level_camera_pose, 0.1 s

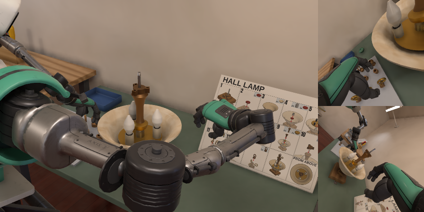R 138 513 826, -10 81 57, -62 -50 60, 28, tips 15 25 124, 24 68 125, 6 69 125, -10 40 66, -21 39 60. L -252 669 1096, 0 100 0, -56 0 -83, 60, tips 15 -9 125, 24 -85 126, 6 -84 126, -10 -40 66, -22 -39 59. Base. Camera 1504, 1 47 88, 100 -1 0
R534628457490581557438450560028t500500500i500500500m500500500r500500500l500500500 L437667524500600500444500417060t500500500i500500500m500500500r500500500l500500500 B500500500

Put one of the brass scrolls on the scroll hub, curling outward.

R534628456490581557438450560028 L436670524500600500444500417060i500499500
